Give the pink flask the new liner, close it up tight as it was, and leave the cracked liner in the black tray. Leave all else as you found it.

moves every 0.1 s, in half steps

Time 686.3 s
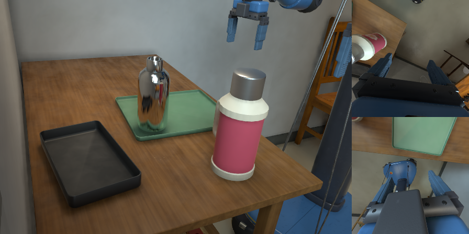C528 R555556488500600500433500574094e614522536 L585542375500600500567500426094e646503423

hold
B502500500
B505499498
B511498496
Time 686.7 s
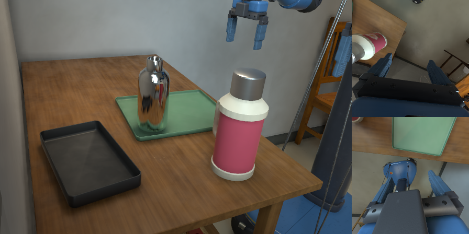C528 R554556488500600500433500574094e613522535 L584542374500600500567500426094e645503423

B516498495
B521498494
B525497492
B529496491
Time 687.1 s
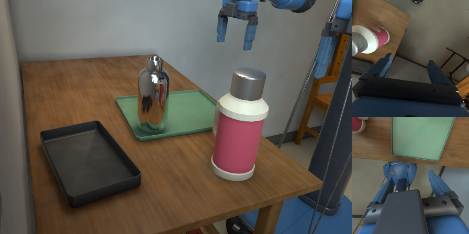C528 R546556485500600500434500575094e606522531 L574542371500600500566500425094e635503418

B530496490
B532496490
B533495490
B532495490
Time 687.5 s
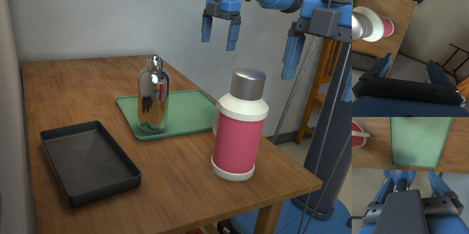C528 R532556480500600500437500578094e595522525 L556542365500600500563500422094e621503411

B531496490
B530496490
B527496491
B522497493
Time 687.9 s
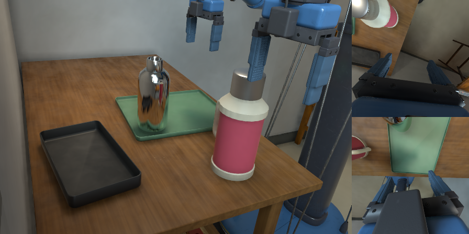C528 R520556477500600500439500579094e584522520 L541542361500600500561500421094e607503405

B518498494
B513498496
B508499497
hold
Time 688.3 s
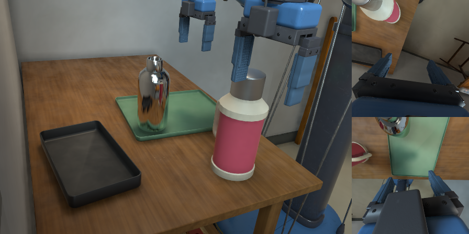C528 R515556476500600500440500580094e579522517 L535542360500600500560500420094e600503402

hold
L503498503
R502502494497496500500 L498500509500506500500
R502504486493490502500 L488502516500514500500
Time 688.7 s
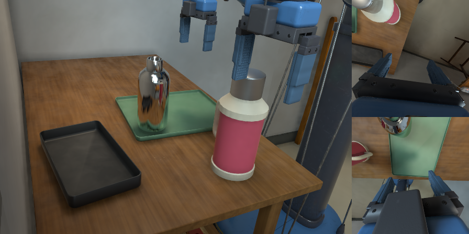C528 R516556475500600498438501579094e579522517 L535542361500600500557500418094e600503403

R504508480489482504500 L476500527500520500500
R504510474486476504460 L468496536500528500500
R507510468483472504460 L467494543500532500500
R511510467480472504460 L467494546500534500500
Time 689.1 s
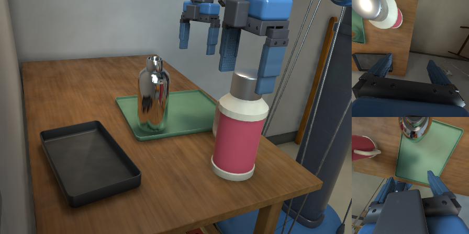C528 R517559468498599487424507565082e582522519 L528541369500600500538500407094e597502405

R511512467480472504461 L465494546500534500500
R509512465480470504500 L463494545500534500500
R508512464480470504500 L462496543500534500500
R506512463482472505500 L464502543500534500500
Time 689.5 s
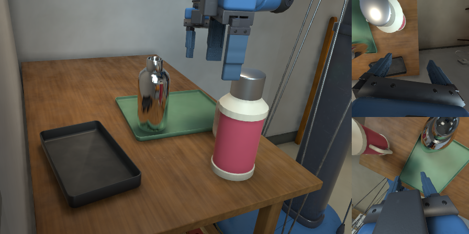C528 R519561460500596472411513545050e584522520 L520541379500600500512500401094e592500409

R508512464481472507500 L464506543501534501500
R511512467480470504500 L464506543501534501500
R511510467480470504500 L469510542500534500500
R508510464480472504500 L473514537500530500500
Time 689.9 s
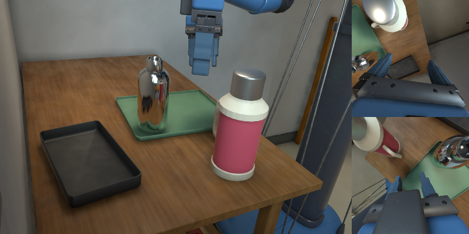C528 R521564452504591459403514521050e584522521 L512543389500600500485500401094e587498413

R509512465480472504500 L480514528500522500500
R509514468480470504500 L488514519501516501500
R511514470482472505500 L495508509
R512512468482472505500 L499502501499502501500
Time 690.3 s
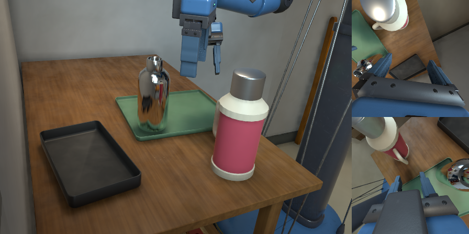C528 R523567445512585448401512497050e583522520 L510545392500600500476500403094e586497415

R514510467480470504500
R512512468480470504500
R512516471482472505500
R514518472482472505500
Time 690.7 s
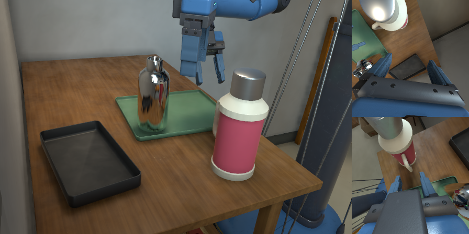C528 R526570439520578441403507476050e580522518 L510545392500600500476500403094e586497415

R514516472480472504500
R516516476485476502500
R513516482490482502500
R508512485493490502500
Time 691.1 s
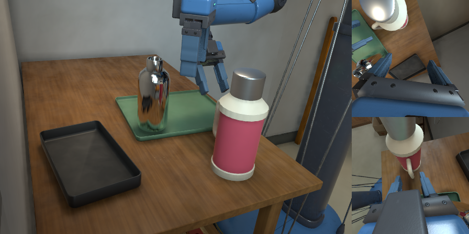C528 R529574433530571437410501457050e577522515 L510545392500600500476500403094e586497415

R504506493496496502500
hold
hold
R505508491
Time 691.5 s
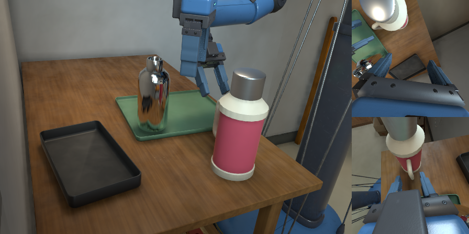C528 R529575432530571436410500457050e576522515 L510545392500600500476500403094e586497415

R510520480
R514532469
R516538466
R515534471
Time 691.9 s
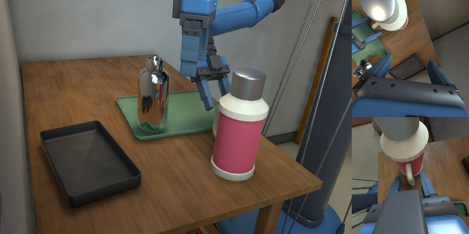C528 R533583425531571436410500456050e574522513 L510545392500600500476500403094e586497415

R513528477500500500460
R508516485500500500460 L501500501
R504508493500502500460
hold
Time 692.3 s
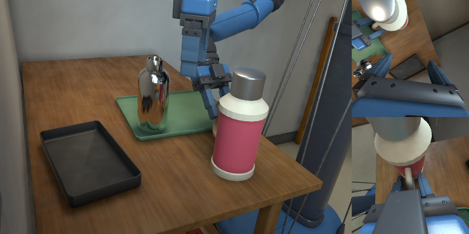C528 R534586422530571436410500457033e573521511 L510545392500600500476500403094e586497415

R501500501500500500460
hold
R500500500
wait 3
R490498496500504500500
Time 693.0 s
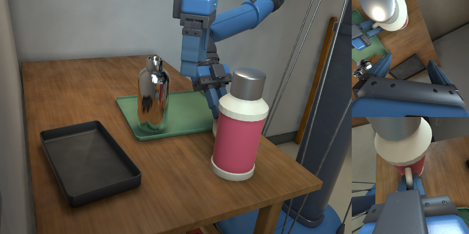C528 R534586422530571436410500457018e573521511 L510545392500600500476500403094e586497415

R480498490500510500500
R466498484500516500500
R459498483500520500500
R456498480500522500500
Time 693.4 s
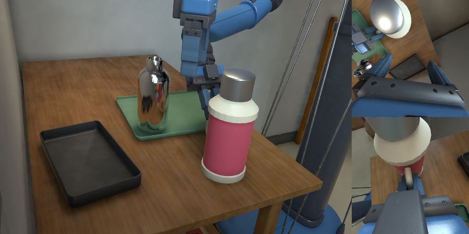C528 R527586419523571433406500467018e571521509 L510545392500600500476500403094e586497415

R458498479500522500500
R456496477500522500500
R456496477500522500500
R459496477500522500500
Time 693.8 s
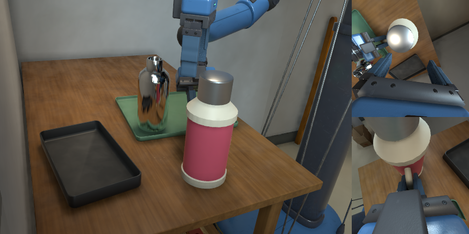C528 R518586414512571431401500484018e568520506 L510545392500600500476500403094e586497415

R460498478497520500500
R468498482497516500500
R475498489500512500500
R488498495500506500500
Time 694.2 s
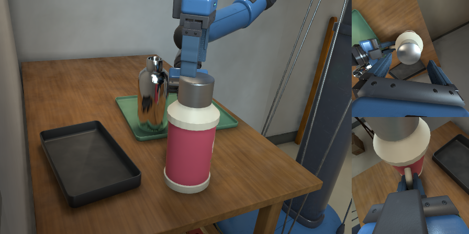C528 R510586410503571430400500496018e565519503 L510545392500600500476500403094e586497415

R497498500
hold
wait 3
R499496501
hold
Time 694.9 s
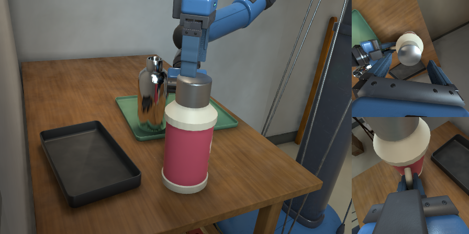C528 R510586410502571430400500497018e564519503 L510545392500600500476500403094e586497415

hold
hold
L504512501
L507528504
L507544504
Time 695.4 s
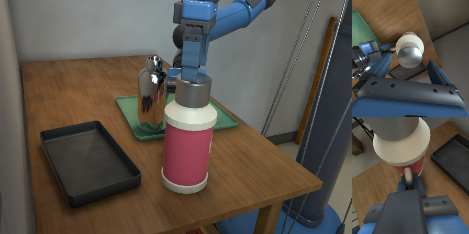C528 R510586410502571430400500497018e564519503 L511549392500600500476500403094e587498415

L503554503
L501548501
L500536500500500500460
L500524500500500500460
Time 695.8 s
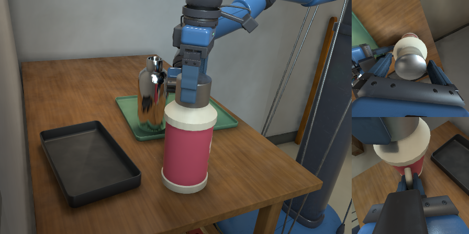C528 R510586410502571430400500497018e564519503 L511559393500600500476500403094e588498415

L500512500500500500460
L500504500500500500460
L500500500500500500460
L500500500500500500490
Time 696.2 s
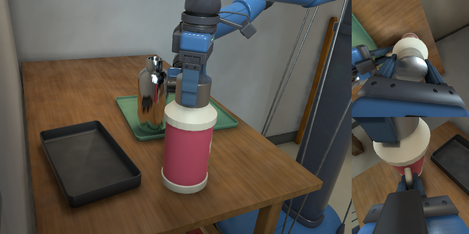C528 R510586410502571430400500497018e564519503 L511561393500600500475500403071e587498415

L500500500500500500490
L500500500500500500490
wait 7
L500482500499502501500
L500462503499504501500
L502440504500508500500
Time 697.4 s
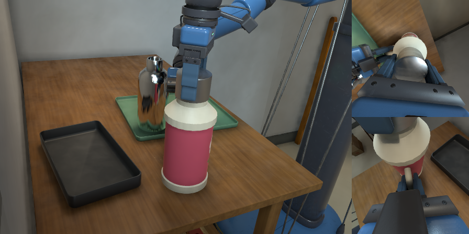C528 R509586410502571429400500497018e564519503 L510557393500600499474499403071e588499416

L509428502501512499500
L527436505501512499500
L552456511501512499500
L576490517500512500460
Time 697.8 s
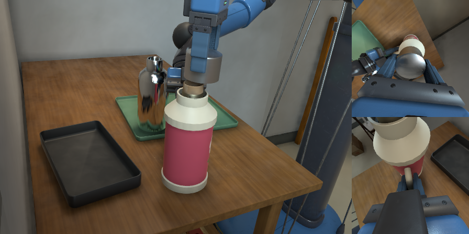C528 R509586410502571429400500497018e564519503 L516544394500600500465500406070e592502416

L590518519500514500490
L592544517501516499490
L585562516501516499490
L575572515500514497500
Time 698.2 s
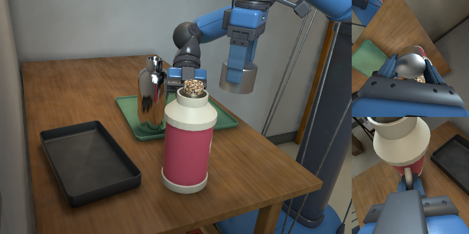C528 R510586410502571430400500497018e564519503 L533550397499600500456500410069e610514421

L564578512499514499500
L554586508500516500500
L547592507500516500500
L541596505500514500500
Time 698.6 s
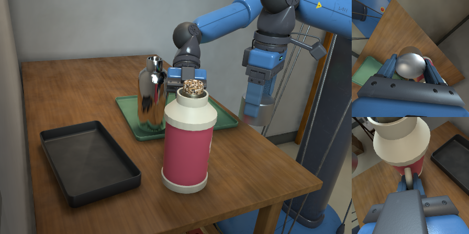C528 R510586410502571429400500497018e564519503 L548571400500600500444501417069e623519425

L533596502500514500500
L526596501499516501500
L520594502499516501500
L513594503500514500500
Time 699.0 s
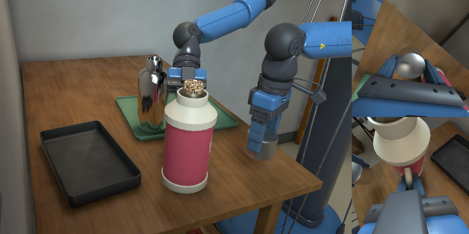C528 R510586410502571430400500497018e565519503 L554593400501600500435500424069e628520426

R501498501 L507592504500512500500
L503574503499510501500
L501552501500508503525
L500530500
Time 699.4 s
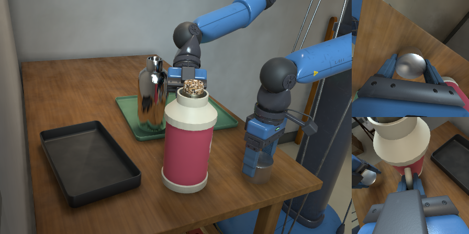C528 R510586410502571430400500497018e565519503 L555608400500600500429500429070e624519425

L504532501
hold
R493498496 L507530504
R496498499
